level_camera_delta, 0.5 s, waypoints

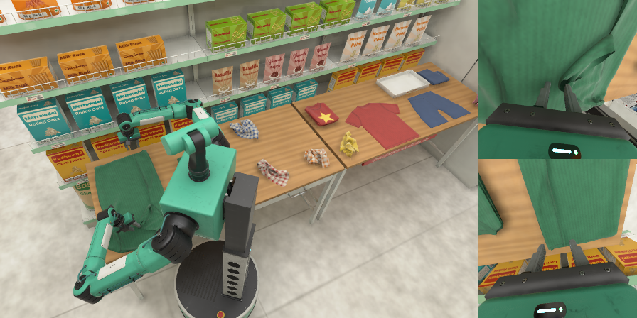R -548 1327 1153, -3 100 6, -91 0 -43, 50. L -494 1528 752, 40 90 19, 81 -44 39, 28. Base. Camera 2359, 3 77 63, 100 -4 0

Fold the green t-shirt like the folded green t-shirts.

R500500500 L483452496493500514505 B500500500
